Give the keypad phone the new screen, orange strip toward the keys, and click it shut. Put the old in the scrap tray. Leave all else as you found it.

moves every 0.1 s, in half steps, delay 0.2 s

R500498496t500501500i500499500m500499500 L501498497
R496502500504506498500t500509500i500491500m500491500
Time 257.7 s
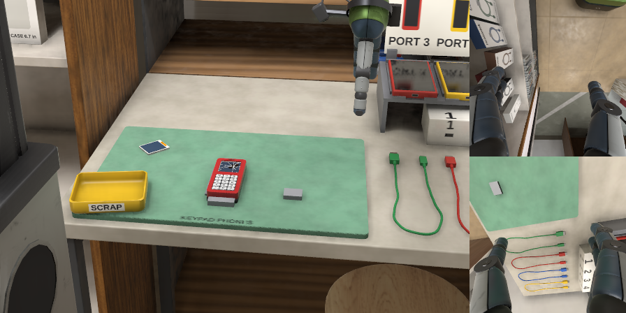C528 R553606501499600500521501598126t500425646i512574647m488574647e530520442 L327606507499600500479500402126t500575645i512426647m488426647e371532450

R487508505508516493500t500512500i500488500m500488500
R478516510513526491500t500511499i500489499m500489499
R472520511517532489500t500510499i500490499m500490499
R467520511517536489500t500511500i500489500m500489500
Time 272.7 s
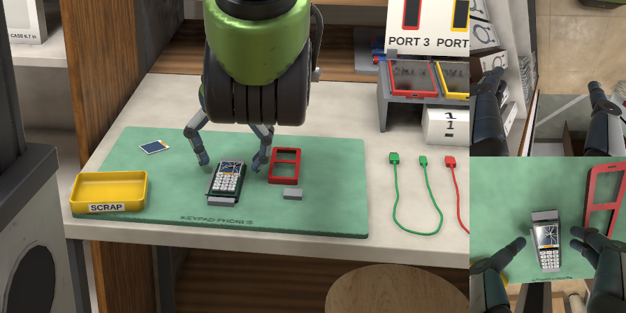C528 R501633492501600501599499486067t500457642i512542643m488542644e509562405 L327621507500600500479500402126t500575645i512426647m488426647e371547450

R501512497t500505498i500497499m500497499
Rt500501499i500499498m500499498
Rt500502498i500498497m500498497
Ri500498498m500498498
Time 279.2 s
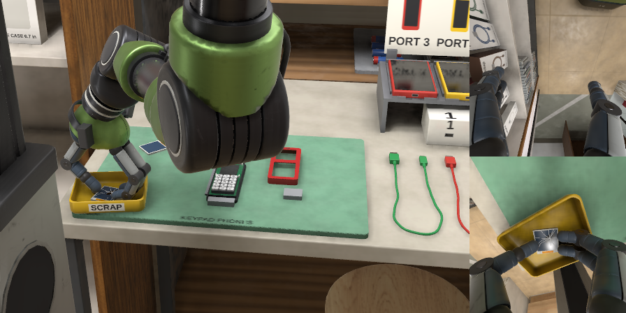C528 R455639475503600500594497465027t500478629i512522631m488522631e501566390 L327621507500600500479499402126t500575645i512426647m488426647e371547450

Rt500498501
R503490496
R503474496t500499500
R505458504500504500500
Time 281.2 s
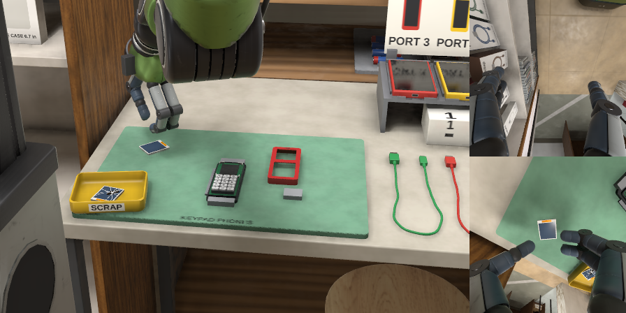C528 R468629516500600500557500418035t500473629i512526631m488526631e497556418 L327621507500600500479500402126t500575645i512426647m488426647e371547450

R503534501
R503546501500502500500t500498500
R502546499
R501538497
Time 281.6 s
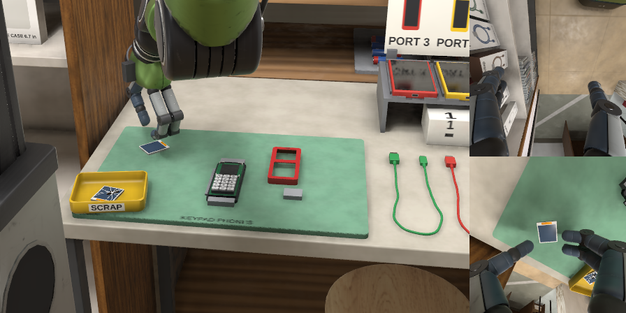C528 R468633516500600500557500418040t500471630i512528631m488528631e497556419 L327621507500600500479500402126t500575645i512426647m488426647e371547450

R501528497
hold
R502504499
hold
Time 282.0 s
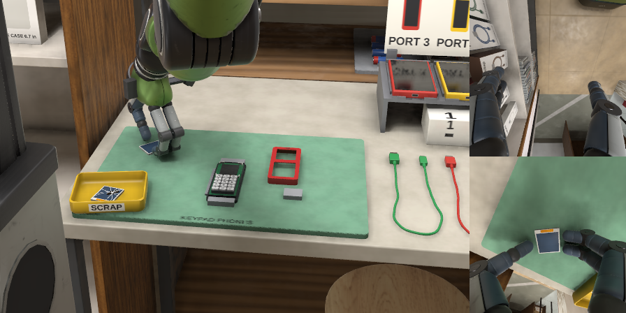C528 R468640516500600500557500418041t500471629i512529631m488529631e496554422 L327621507500600500479500402126t500575645i512426647m488426647e371547450

hold
Rt500504501i500496500m500495500
Ri500495500
Rt500505500i500495500m500495500
Rt500505500i500495500m500495500
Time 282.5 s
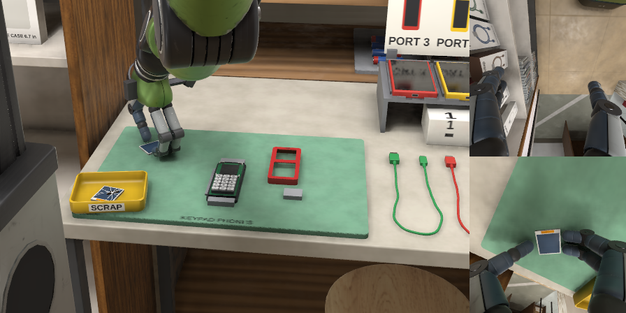C528 R468640517500600501557501418037t500472630i512527631m488526631e496554422 L327621507500600500479500402126t500575645i512426647m488426647e371547450

Rt500505500i500495500m500495500
Rt500505500i500495500m500495500
Rt500505500i500498500m500499500
Rt500502499i500498499m500498499
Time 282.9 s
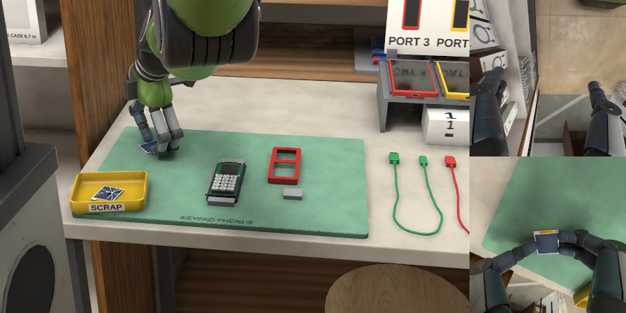C528 R468640517500600501557501418026t500477630i512521631m488521631e496554422 L327621507500600500479500402126t500575645i512426647m488426647e371547450

Rt500503498i500497498m500497498
hold
Rt500505498i500495498m500495498
hold
Rt500506498i500494498m500494498
R501498497t500507497
R501496497
R503490496
R503484496
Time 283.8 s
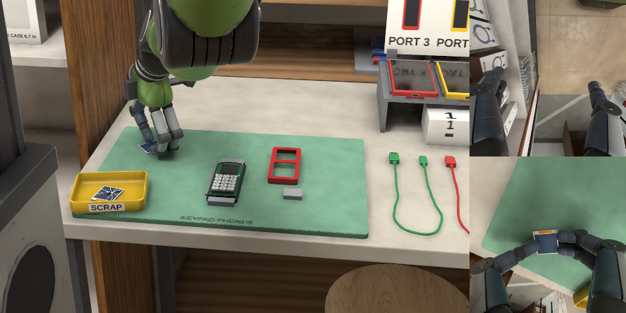C528 R468640517500600501557501418024t500479629i512520631m488520631e496554422 L327621507500600500479500402126t500575645i512426647m488426647e371547450

R501472497
R501460497
R501448497
R503444496
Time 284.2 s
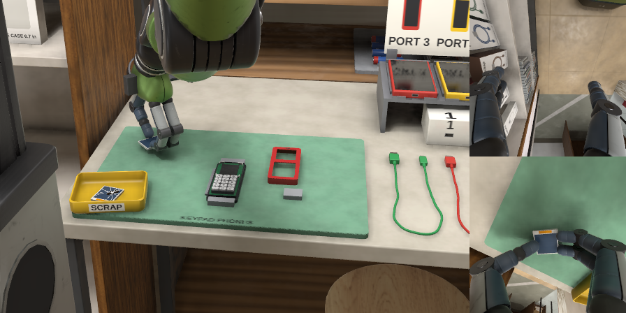C528 R468637517500600501557501418024t500479629i512520631m488520631e496555421 L327621507500600500479499402126t500575645i512426647m488426647e371547450

R501458497
hold
hold
hold
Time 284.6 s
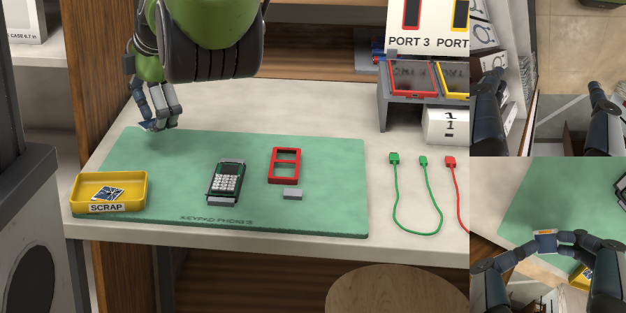C528 R468629516500600501557501418024t500479629i512520631m488520631e497556418 L327621507500600500479499402126t500575645i512426647m488426647e371547450

R507498496500484500500
R511498492500468500500
R515498490500456500500
R516500487500454500500
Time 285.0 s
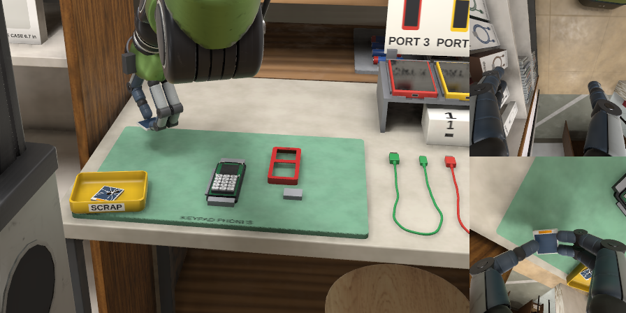C528 R468629516500600501559500419024t500479629i512520631m488520631e497556418 L327621507500600500479499402126t500575645i512426647m488426647e371547450

R514500488501454502500
R514500488501454502500
R515498490500454500500
R514498488500454500500
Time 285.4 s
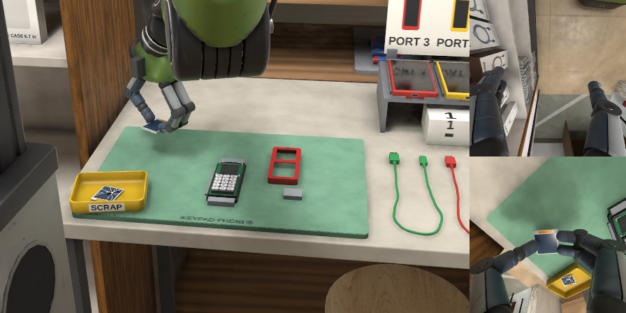C528 R471629514500600501581501441024t500479629i512520631m488520631e499556419 L327621507500600500479499402126t500575645i512426647m488426647e371547450

R514498488500454500500
R514498488498454501500
R514498488498454501500
R514498488500454500500
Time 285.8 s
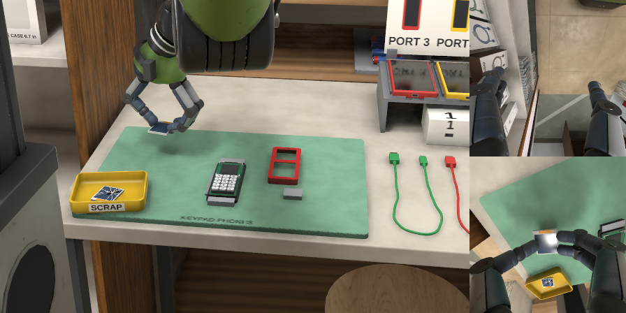C528 R473629513500600501593500464024t500479629i512520631m488520631e501555421 L327621507500600500479499402126t500575645i512426647m488426647e371547450

R514498488500454500500
R514498488500454500500
R515496490500454500500
R514498488500454500500
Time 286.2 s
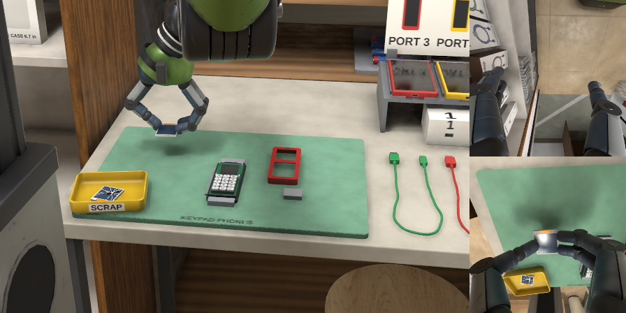C528 R475629510500600501600500496024t500479629i512520631m488520631e502553425 L327621507500600500479500402126t500575645i512426647m488426647e371547450

R516498487498454501500
R516498487497454499500
R516498487499454498500
R516500487500454500500
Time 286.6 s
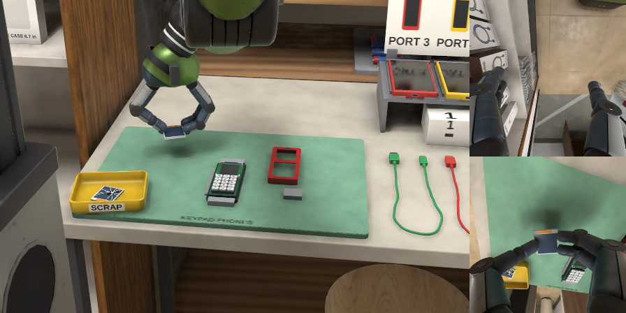C528 R478629509499600501597501525024t500479629i512520631m488520631e502551428 L327621507500600500479500402126t500575645i512426647m488426647e371547450

R514498488500454500500
R514498488500454500500
R514498488500454500500
R514498488500454500500
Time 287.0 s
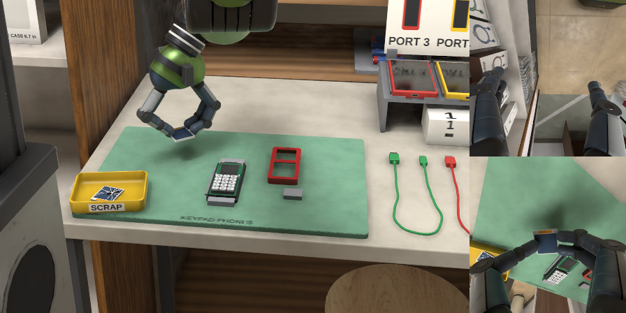C528 R480629507499600501586500552024t500479629i512520631m488520631e502548432 L327621507500600500479500402126t500575645i512426647m488426647e371547450

R514498488499454498500
R514498488499454498500
R514498488499454498500
R515500485498454501500
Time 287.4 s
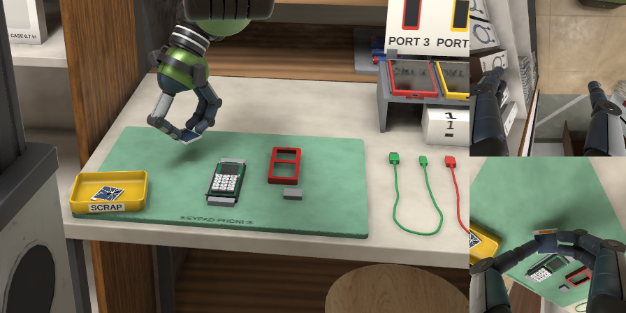C528 R483629505499600501567500574024t500479629i512520631m488520631e502545435 L327621507500600500479499402126t500575645i512426647m488426647e371547450

R515498485500454500500
R514498488502454499500
R513496486506460499500
R511496487513464499500
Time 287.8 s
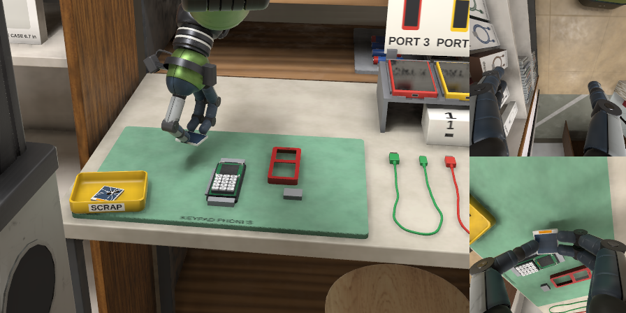C528 R485629503499600500546500589024t500479629i512520631m488520631e501543437 L327621507500600500479499402126t500575645i512426647m488426647e371547450

R511494487524470498500
R511494487531472499500
R512492484530470497500
R513494486525466495500
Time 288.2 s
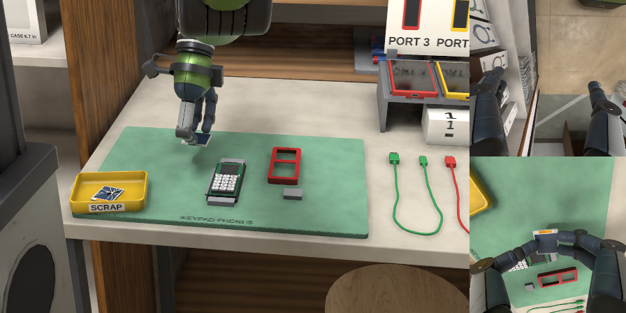C528 R487629501499599510522490597024t500479629i512520631m488520631e501549431 L327621507500600500479499402126t500575645i512426647m488426647e371547450

R514496488518460495500
R515498490512458493500
R514498488509456491500
R512498489506456490500
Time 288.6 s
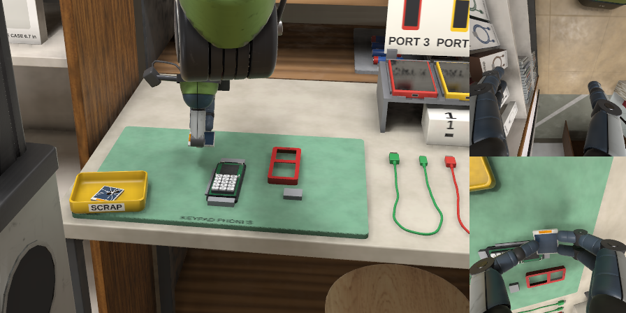C528 R489628500497597524500476597024t500479629i512520631m488520631e501556419 L327621507500600500479500402126t500575645i512426647m488426647e371547450

R512498489501454490500
R512500489497454490500
R513500491494456489500
R513500491492458489500
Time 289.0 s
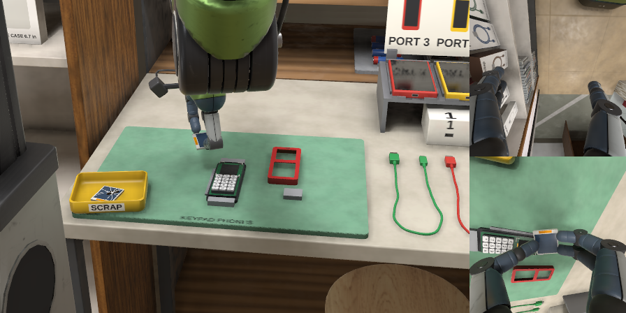C528 R492628498495596526471474592024t500479629i512520631m488520631e501558415 L327621507500600500479500402126t500575645i512426647m488426647e371547450

R511502492489458488500
R511502492486458487500
R513504491483458489500
R513504491481460490500
